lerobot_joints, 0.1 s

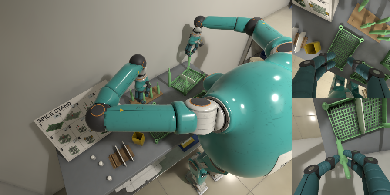R joints 77 54 -63 76 88 -81 -52, 569 -235 149, 9 13 -99, 3 99 14, 5, tips 0 -11 144, 12 12 146, -12 11 146. L joints 77 84 -62 125 -82 88 -4, 358 279 220, 0 1 -100, 46 -89 -1, 26, tips 0 22 145, 12 -21 147, -12 -21 147. Torso joints 486. Base. Camera -174 498 883, 60 -26 -76, -52 -85 -12
{"right_j1.pos": 76.6, "right_j2.pos": 54.4, "right_j3.pos": -62.7, "right_j4.pos": 75.9, "right_j5.pos": 87.7, "right_j6.pos": -81.0, "right_j7.pos": -51.8, "right_grip.pos": 4, "right_thumb_x.pos": 0.0, "right_thumb_y.pos": -10.8, "right_thumb_z.pos": 144.1, "right_index_x.pos": 11.5, "right_index_y.pos": 12.3, "right_index_z.pos": 146.0, "right_middle_x.pos": -11.5, "right_middle_y.pos": 11.1, "right_middle_z.pos": 145.6, "left_j1.pos": 77.3, "left_j2.pos": 84.2, "left_j3.pos": -61.9, "left_j4.pos": 125.2, "left_j5.pos": -81.6, "left_j6.pos": 88.3, "left_j7.pos": -3.5, "left_grip.pos": 21, "left_thumb_x.pos": 0.0, "left_thumb_y.pos": 22.2, "left_thumb_z.pos": 145.1, "left_index_x.pos": 11.5, "left_index_y.pos": -21.5, "left_index_z.pos": 146.6, "left_middle_x.pos": -11.5, "left_middle_y.pos": -21.3, "left_middle_z.pos": 147.0, "t1.pos": 485.9, "forward.pos": 0.0, "left.pos": 0.0, "turn_left.pos": 0.0}

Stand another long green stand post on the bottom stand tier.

{"right_j1.pos": 76.2, "right_j2.pos": 54.3, "right_j3.pos": -62.8, "right_j4.pos": 75.8, "right_j5.pos": 87.5, "right_j6.pos": -80.6, "right_j7.pos": -51.9, "right_grip.pos": 0, "right_thumb_x.pos": 0.0, "right_thumb_y.pos": 15.3, "right_thumb_z.pos": 129.1, "right_index_x.pos": 11.5, "right_index_y.pos": -11.6, "right_index_z.pos": 134.0, "right_middle_x.pos": -11.5, "right_middle_y.pos": -10.1, "right_middle_z.pos": 135.0, "left_j1.pos": 77.3, "left_j2.pos": 84.2, "left_j3.pos": -61.9, "left_j4.pos": 125.2, "left_j5.pos": -81.6, "left_j6.pos": 88.3, "left_j7.pos": -3.5, "left_grip.pos": 21, "left_thumb_x.pos": 0.0, "left_thumb_y.pos": 22.0, "left_thumb_z.pos": 145.1, "left_index_x.pos": 11.5, "left_index_y.pos": -21.3, "left_index_z.pos": 146.7, "left_middle_x.pos": -11.5, "left_middle_y.pos": -21.2, "left_middle_z.pos": 147.0, "t1.pos": 485.9, "forward.pos": 0.1, "left.pos": 0.0, "turn_left.pos": 0.0}
